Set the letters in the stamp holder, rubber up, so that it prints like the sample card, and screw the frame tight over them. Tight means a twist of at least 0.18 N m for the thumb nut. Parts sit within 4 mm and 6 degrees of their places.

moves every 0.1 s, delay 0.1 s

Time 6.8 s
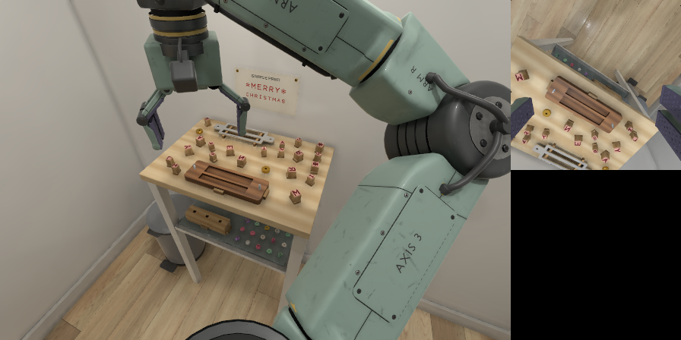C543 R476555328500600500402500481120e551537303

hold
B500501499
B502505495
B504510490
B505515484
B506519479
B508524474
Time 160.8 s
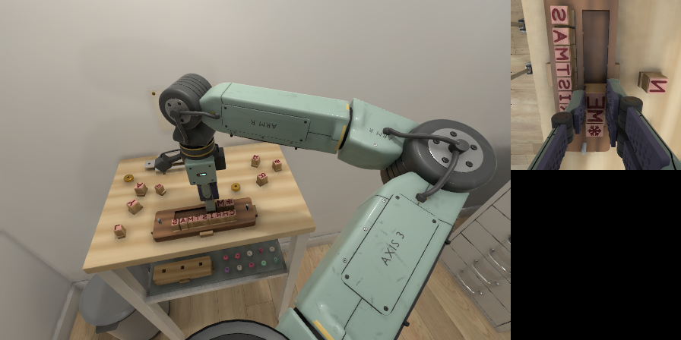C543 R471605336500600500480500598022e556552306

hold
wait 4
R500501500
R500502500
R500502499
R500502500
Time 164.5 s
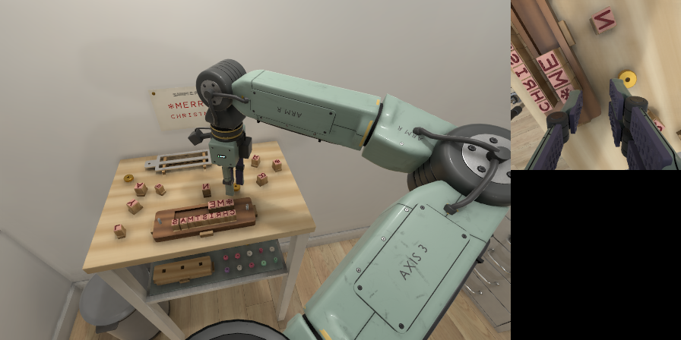C543 R486602348500600500530500596029e561549299

R516500515500517499500
R516500515500517499500
R516500515500517500500
R516500514501516500505
R516500514501516500500
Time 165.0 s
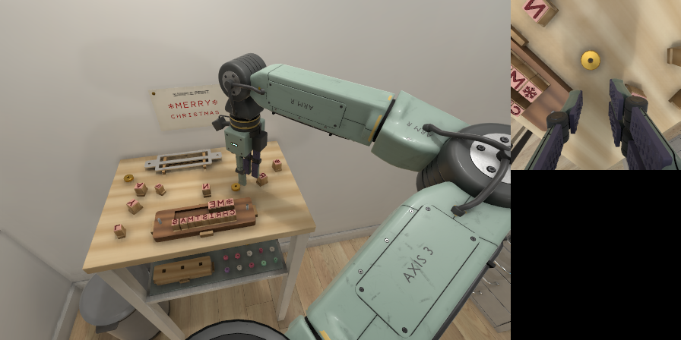C543 R494602356500600500558500582031e562547297

R516500515500517500500
R515501514500516500497
R514501513501516500500e502506501
R511504510501513500500e503512503
R507507506500508500500e503513504
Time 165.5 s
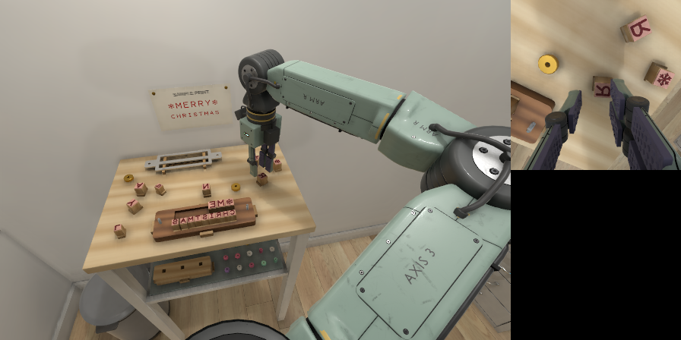C543 R502604364500600501580500561031e563549297

R503507504e501509503
R500506501e500504502
hold
hold
hold
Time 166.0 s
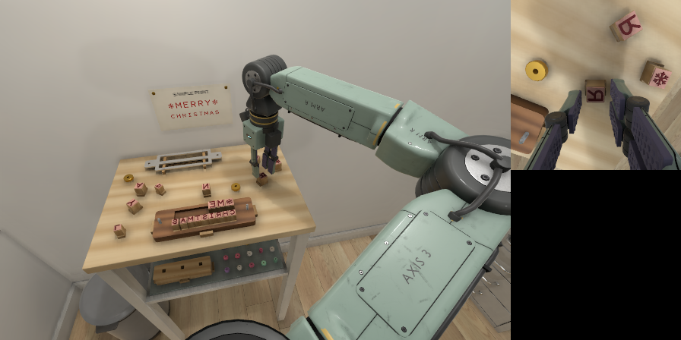C543 R503606364500600500580500559031e564552297

hold
R501502500
R501504499
R500505499
R500505500
R500505500
R500506500
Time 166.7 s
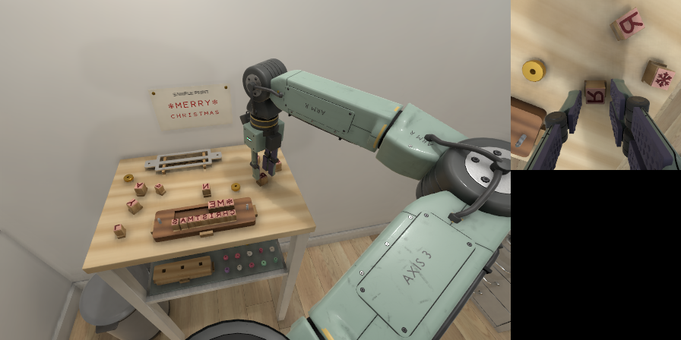C543 R503608364500600501580500559031e564553297

R500506500
R500505499
R501503499
R501502500
hold
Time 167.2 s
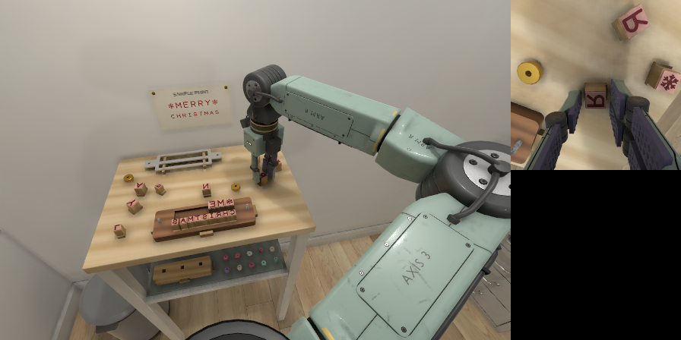C543 R503610364500600501580500559031e565554297

hold
hold
R500500500500500500488
hold
hold
hold
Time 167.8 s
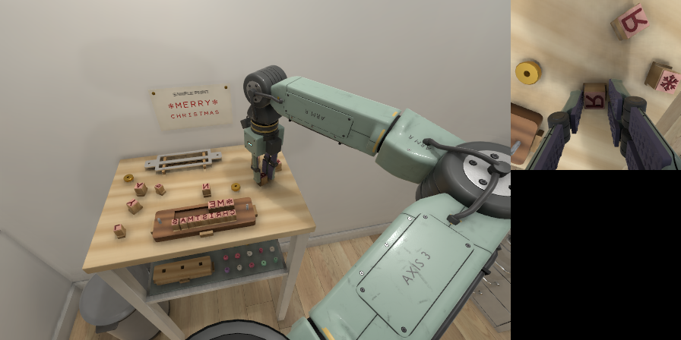C543 R503610364500600501580500559022e565554297

hold
hold
R500500500500500499496
hold
R500500500500500500500
hold
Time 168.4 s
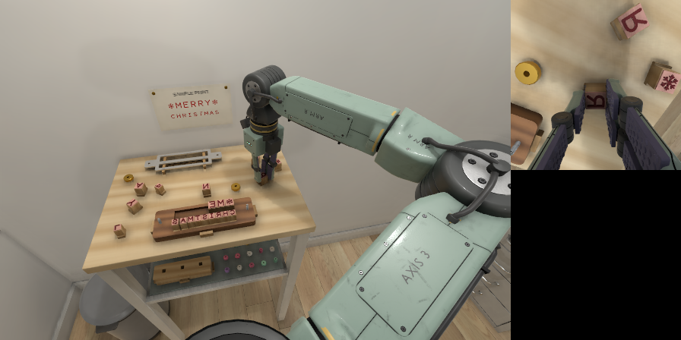C543 R503610364501600501580499559022e565554297

hold
hold
hold
R500495500
R500490500
R499485500
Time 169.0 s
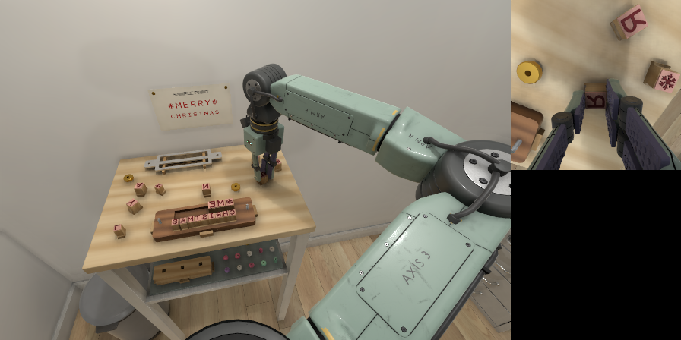C543 R503608364500600501580499559022e564553297

R498482499
R495482496
R491485492500498500500
R486490489500493500500
R484495488499489500500
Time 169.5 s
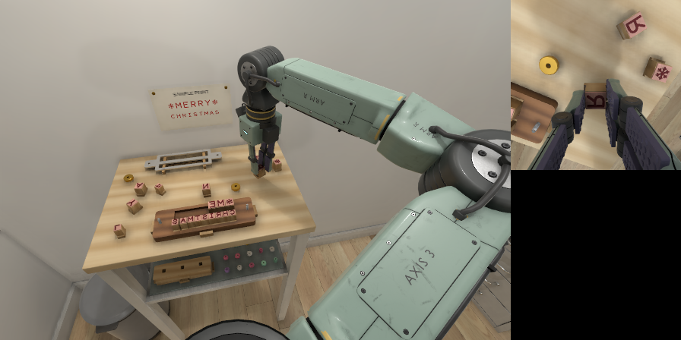C543 R499600361500600501578499563022e563549297

R483498488499486500500
R482499488500484500500
R482499487500483500500
R482500486499483500500
R482500487499483501500
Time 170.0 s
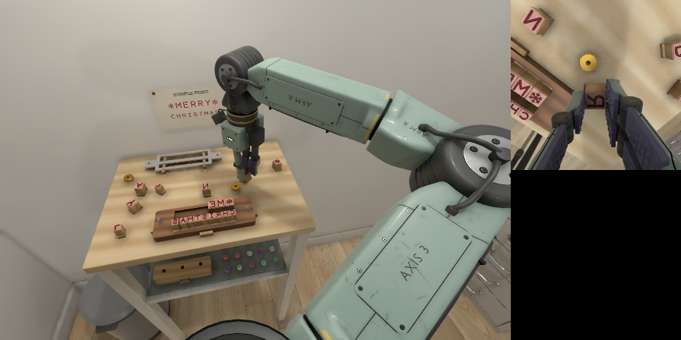C543 R489599353500600500553500585022e561549300

R482499487500483501500
R482500487500483500500
R482500487500483500500
R482500486500483500500
R482499486500483500500
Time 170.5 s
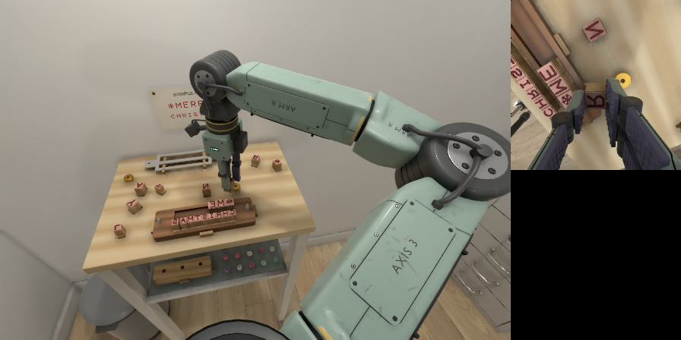C543 R480599347500600501527499596022e559551303

R482499486499483500500
R483499487499484500500
R483500487500483501500
R483500486500483501500
R483501487500484500500
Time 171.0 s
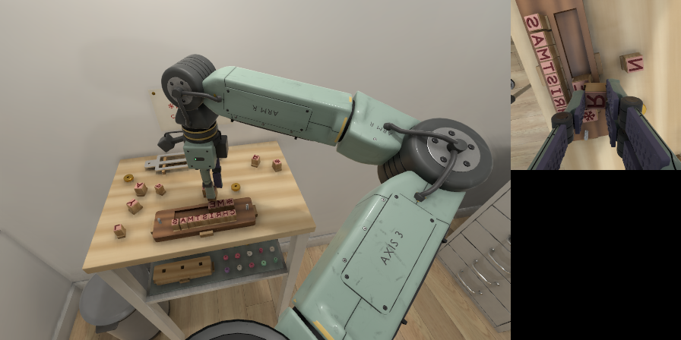C543 R471599339499600500495500600022e555552308

R485502488499486500500
R490506492499491500500
R496510495500496500500
R499512497
R500510498
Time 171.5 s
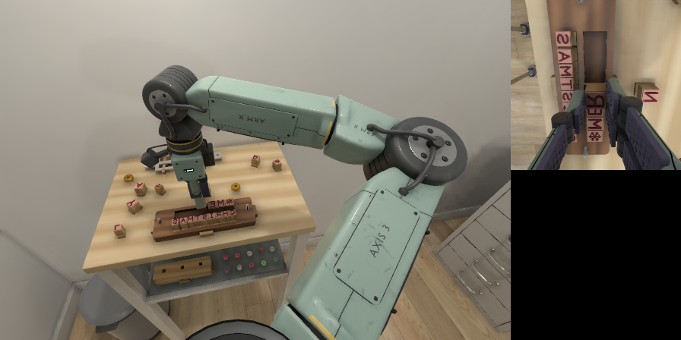C543 R466603335500600500481500598022e552554311

R501507500
R501504500
hold
R500501500500499500500
hold
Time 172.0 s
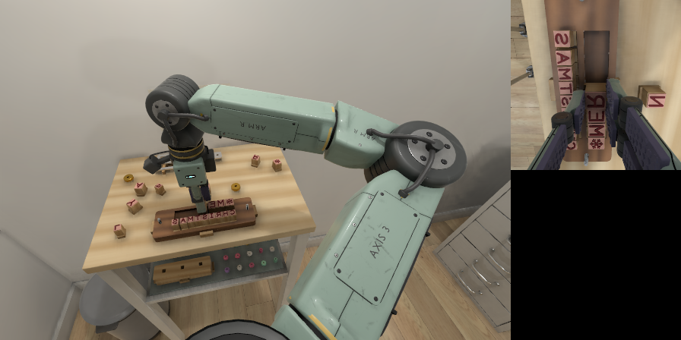C543 R466605335500600500480500598022e553555311

R500500500500500500500
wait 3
R500501500
hold
R500502500
R500502501
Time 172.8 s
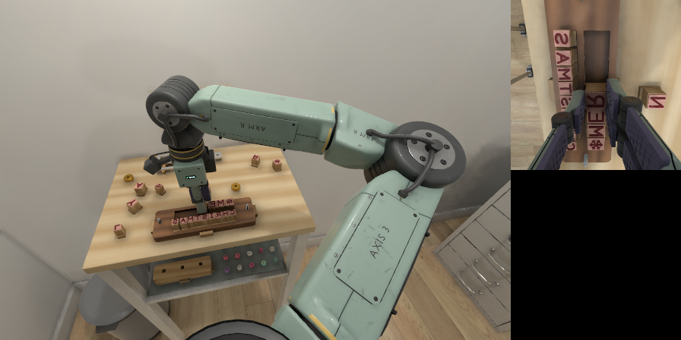C543 R466606335500600500480500598022e553556311

R500502501
R500502501
R500502500
R500502500
hold
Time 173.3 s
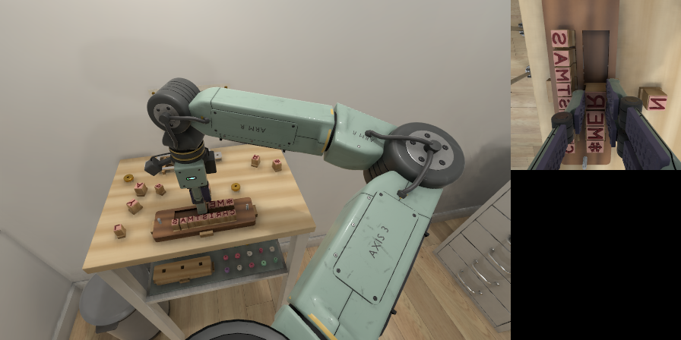C543 R466607335500600500480500598022e553556311

R501501500
R502500501
R502500501
hold
R501500501
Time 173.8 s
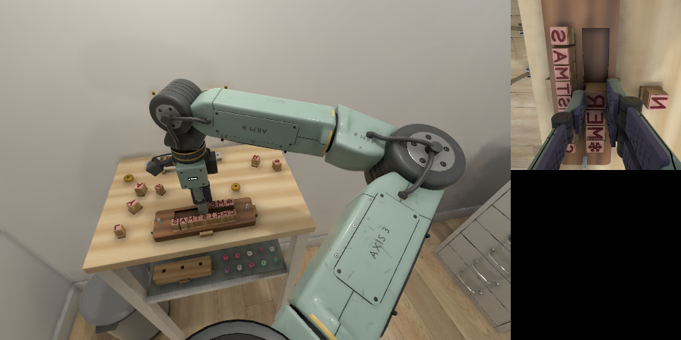C543 R467607336500600500480500598022e553556311

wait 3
R501500500500500500515
R501500500500500500503
R500500500
hold
hold
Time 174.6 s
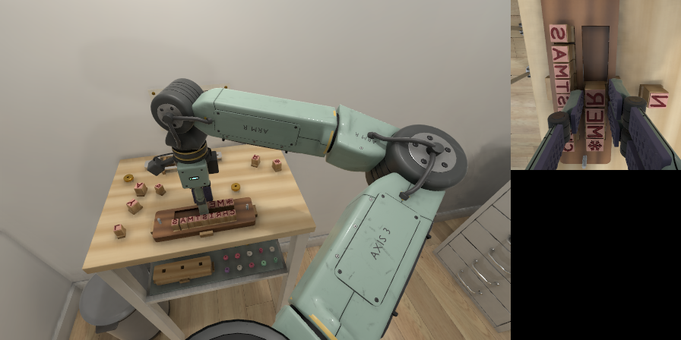C543 R467607336500600500480500598025e554556311

hold
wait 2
R500497500
R502494502500501500504
R506492509500503500500
R510493516500506500500
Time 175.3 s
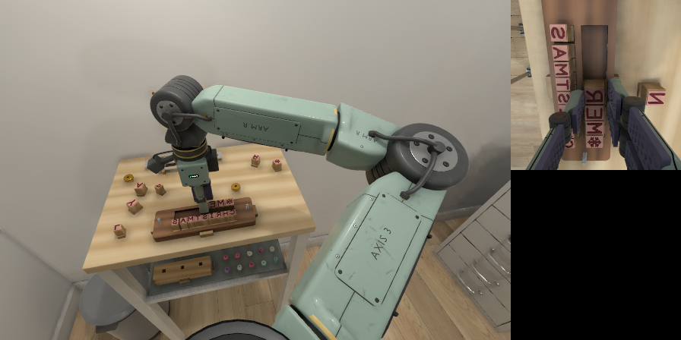C543 R468605337500600500482500598029e554556310

R516495524500509500500
R520497530501510500500
R522498532501510500500
R522498533500511500500
R520498533500511500500
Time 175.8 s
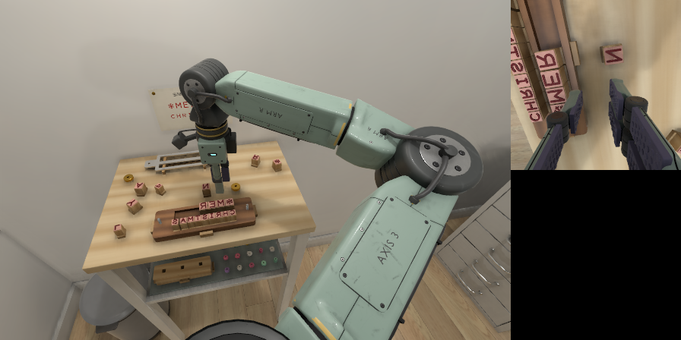C543 R480603354499600500503500600029e556556308

R519499532501511499500
R520500532501511499500
R520500531501511500504
R521500530501511500500
R521500531501511500500
